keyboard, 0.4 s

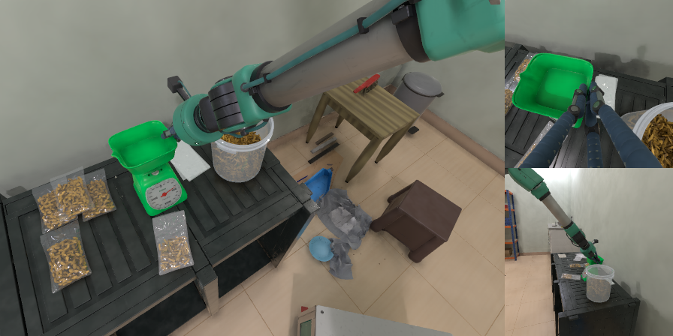R -168 509 462, -57 72 39, 8 -42 90, 8. Camera 1299, 8 81 59, 100 -10 0

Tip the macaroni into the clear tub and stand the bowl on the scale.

> z31
